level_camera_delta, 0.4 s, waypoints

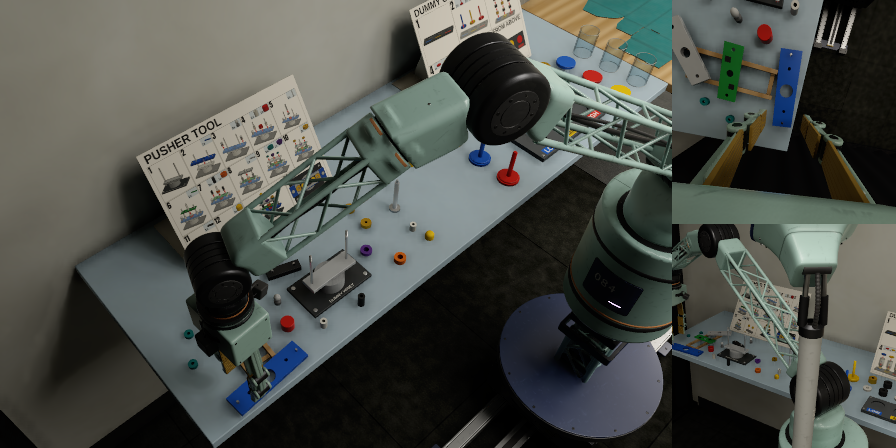R -177 1107 553, 0 100 0, 71 0 -70, 70. Base. Camera 1197, 0 77 64, 100 0 0

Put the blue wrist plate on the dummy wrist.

R499564501500499500500 B500500500
